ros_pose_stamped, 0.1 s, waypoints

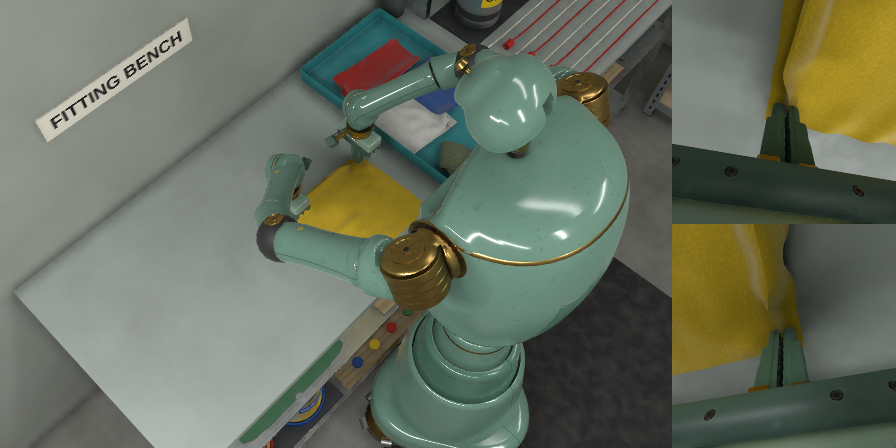R 539 -131 776, 1 0 -100, 100 -1 1, 2. L 542 124 780, 2 -1 -100, -100 1 -2, 2. Base. Camera -161 704 2330, 34 -36 -87, -72 -69 1
right_pose: {position: {x: 0.5391, y: -0.1307, z: 0.7763}, orientation: {x: 0.709, y: 0.705, z: 0.005, w: 0.003}}
right_gripper: {position: 0.0023}
left_pose: {position: {x: 0.5420, y: 0.1243, z: 0.7803}, orientation: {x: -0.703, y: 0.711, z: -0.008, w: 0.003}}
left_gripper: {position: 0.0021}
base: {forward: 0.0000, left: 0.0000, turn_left: 0.000}

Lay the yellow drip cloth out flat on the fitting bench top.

right_pose: {position: {x: 0.5401, y: -0.1311, z: 0.7773}, orientation: {x: 0.710, y: 0.705, z: 0.004, w: 0.000}}
right_gripper: {position: 0.0047}
left_pose: {position: {x: 0.5422, y: 0.1241, z: 0.7796}, orientation: {x: -0.704, y: 0.711, z: -0.005, w: 0.000}}
left_gripper: {position: 0.0037}
base: {forward: -0.0001, left: 0.0001, turn_left: 0.001}
